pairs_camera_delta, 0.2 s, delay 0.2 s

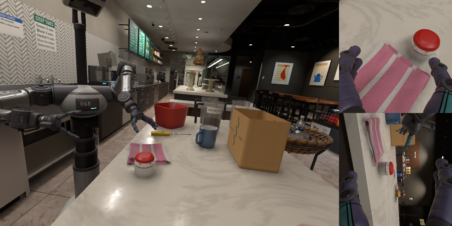R -337 43 568, 97 14 21, 18 -96 -20, 83, tips 0 -50 96, 8 49 97, -8 49 97. L -87 58 593, 58 66 -48, -70 9 -71, 76, tips 0 44 96, 8 -43 97, -8 -43 97. Camera 1176, 8 -97 -22

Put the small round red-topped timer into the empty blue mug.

R: position x=+0 y=+0 z=+0 thumb thumb_x=+0 thumb_y=+0 thumb_z=+0 index index_x=+0 index_y=+0 index_z=+0 middle middle_x=+0 middle_y=+0 middle_z=+0 | L: position x=-2 y=+9 z=-65 rotation rx=-2.0 ry=+15.4 rz=+1.7 grip=+6 thumb thumb_x=+0 thumb_y=+3 thumb_z=+0 index index_x=+0 index_y=-3 index_z=+0 middle middle_x=+0 middle_y=-3 middle_z=+0
